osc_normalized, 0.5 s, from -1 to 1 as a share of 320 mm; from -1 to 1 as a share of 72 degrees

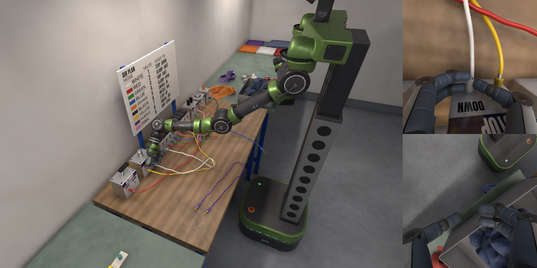R 153 -622 103, -14 10 -98, 57 82 0, 27, tips 0 -22 129, 12 21 131, -12 21 130. L 686 480 37, 0 14 -99, 3 99 14, 5, tips 0 12 128, 12 -7 130, -12 -12 129. Base. Camera 51 1179 969, 34 -71 -62, -91 -41 -3

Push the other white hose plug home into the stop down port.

[0.003, 0.001, 0.000, 0.000, 0.000, 0.000, 0.57, 0.000, 0.000, 0.000, 0.000, 0.000, 0.000, 0.000, 0.000, 0.000, -0.035, 0.001, -0.005, 0.000, 0.000, 0.000, 1.00, 0.000, 0.000, 0.000, 0.000, 0.000, 0.000, 0.000, 0.000, 0.000, 0.001, 0.000, -0.001]
